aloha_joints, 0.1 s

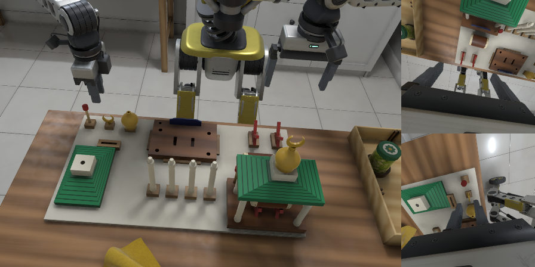R joints 87 84 -87 127 -90 90 -47, 327 -333 135, 1 0 -100, -100 0 -1, 26. L joints 115 40 -94 111 -68 94 -109, 382 132 264, 0 0 -100, 0 -100 0, 110. Torso joints 371. Base. Camera 925 -79 701, -65 2 -76, -4 100 6
[2.003, 0.694, -1.648, 1.930, -1.191, 1.640, -1.903, 1.00, 1.523, 1.462, -1.524, 2.213, -1.576, 1.567, -0.820, 0.24, 0.371, 0.000, 0.000, 0.000]

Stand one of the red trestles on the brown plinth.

[2.003, 0.694, -1.649, 1.930, -1.191, 1.641, -1.903, 1.00, 1.504, 1.522, -1.520, 2.154, -1.583, 1.562, -0.939, 0.27, 0.371, 0.000, 0.000, 0.000]
